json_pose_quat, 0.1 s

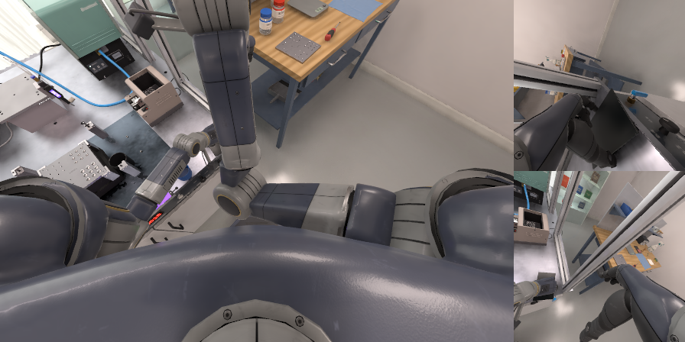R 424 54 402, 0 0 -100, 100 0 0, 96, tips 15 -12 123, 21 106 124, 4 106 125, -13 107 122, -28 104 102. L 514 179 12, 40 26 -88, -57 82 -1, 60, tips 13 6 124, 15 -94 125, 6 -44 69, -10 -40 62, -21 -40 56. Camera 88 1 702, 36 -1 -93, -2 -100 0
{"right": {"position": [0.424, 0.054, 0.402], "rotation": [0.000, 0.707, 0.707, -0.002], "gripper": 0.096, "thumb": [0.015, -0.012, 0.123], "index": [0.021, 0.106, 0.124], "middle": [0.004, 0.106, 0.125], "ring": [-0.013, 0.107, 0.122], "little": [-0.028, 0.104, 0.102]}, "left": {"position": [0.514, 0.179, 0.012], "rotation": [0.237, -0.289, 0.925, 0.066], "gripper": 0.060, "thumb": [0.013, 0.006, 0.124], "index": [0.015, -0.094, 0.125], "middle": [0.006, -0.044, 0.069], "ring": [-0.010, -0.040, 0.062], "little": [-0.021, -0.040, 0.056]}}

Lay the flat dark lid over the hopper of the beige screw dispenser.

{"right": {"position": [0.425, 0.054, 0.403]}, "left": {"position": [0.514, 0.180, 0.011], "rotation": [0.236, -0.290, 0.925, 0.066], "gripper": 0.045, "thumb": [0.016, -0.001, 0.126], "index": [0.015, -0.088, 0.125], "middle": [0.006, -0.044, 0.067], "ring": [-0.010, -0.041, 0.060], "little": [-0.021, -0.040, 0.054]}}
